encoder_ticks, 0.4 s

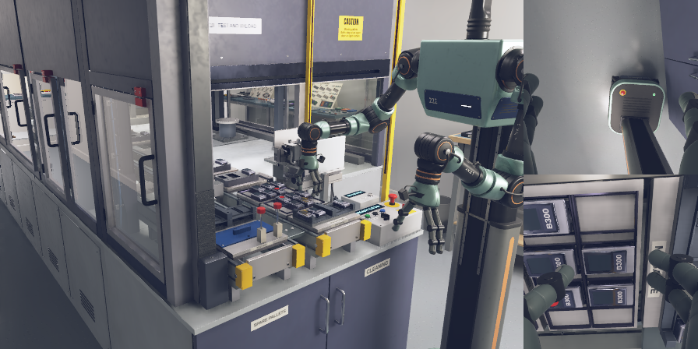R joints -9 44 101 43 -89 -98, 380 -439 223, 0 0 -100, -27 96 0, 70, tips 0 -44 146, 12 43 147, -12 43 147. L joints 2 -2 120 -3 -114 89, 427 229 310, 13 1 -99, 2 -100 0, 126, tips 0 75 145, 12 -74 147, -12 -74 147. Torso joints 931. Base. Camera 1206 1063 798, -37 -88 -29, -92 39 0
1946,2544,3196,2536,1036,932,70,0,-44,146,12,43,147,-12,43,147,2071,2020,3412,2015,747,3065,126,0,75,145,12,-74,147,-12,-74,147,931,0,0,2048

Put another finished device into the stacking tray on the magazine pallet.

1880,2676,3096,2669,1179,868,70,0,-44,146,12,44,147,-12,43,147,2072,2022,3411,2016,747,3066,126,0,75,145,12,-74,147,-12,-74,147,931,0,0,2048
